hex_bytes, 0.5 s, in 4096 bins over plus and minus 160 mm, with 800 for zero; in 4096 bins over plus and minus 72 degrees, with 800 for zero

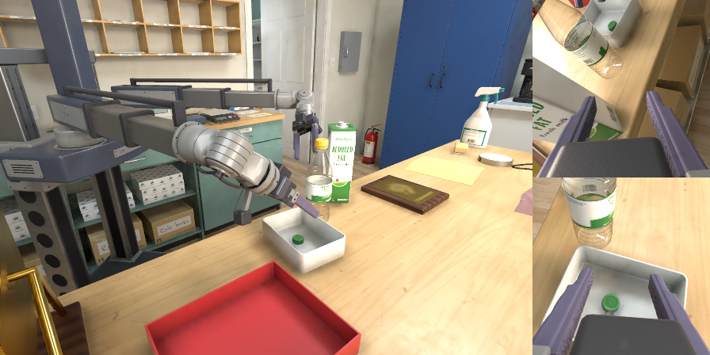R 73 301 549, 56 68 47, 67 -3 -74, 58. L 120 273 850, -7 56 -83, -82 44 37, 52. Camera 398, -1 39 92, 100 2 0

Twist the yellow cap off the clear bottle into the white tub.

8E066980C8388727FB000C6D98BC76745892C3D599
